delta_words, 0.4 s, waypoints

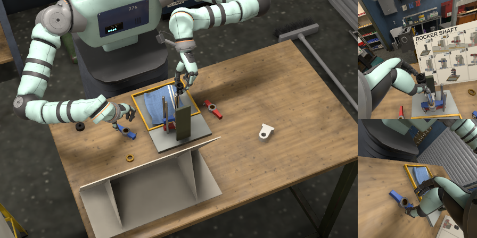R -207 1477 1123, 0 100 0, 64 0 77, 43, tips 13 11 105, 18 67 105, 3 67 105. L -9 1317 1143, -36 87 -34, -68 1 73, 10, tips 13 -24 104, 13 -54 105, 6 -38 53. Base. Camera 1549, -1 79 61, 100 1 0

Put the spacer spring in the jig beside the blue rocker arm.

R left 2 down 8 away 5 ccw 3 close 1t500499500m500500500 L left 18 down 1 away 2 tipaway 0 close 10t501490498i502510497m500500501 B500500500
